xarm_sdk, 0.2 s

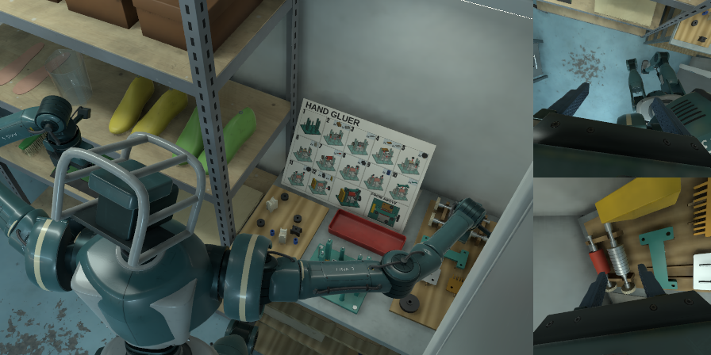R 450 -741 108, 41 -16 -90, -84 32 -44, 55. L 229 221 432, 0 0 -100, -34 -94 0, 110. Base. Camera -470 -363 1421, 61 12 -79, 17 -99 -2
right.set_servo_cartesian([449.8, -740.9, 108.4, -154.0, -0.5, -110.8])
right.set_gripper_position(423)
left.set_servo_cartesian([228.8, 221.3, 432.0, 180.0, 0.1, -19.9])
left.set_gripper_position(850)
base.move(0.0, 0.0, 0.0)

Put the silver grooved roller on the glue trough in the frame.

right.set_servo_cartesian([450.0, -740.8, 108.4, -153.9, -0.5, -110.8])
left.set_servo_cartesian([229.1, 221.4, 431.9, 180.0, 0.2, -19.9])
base.move(-10.8, -24.8, 2.4)
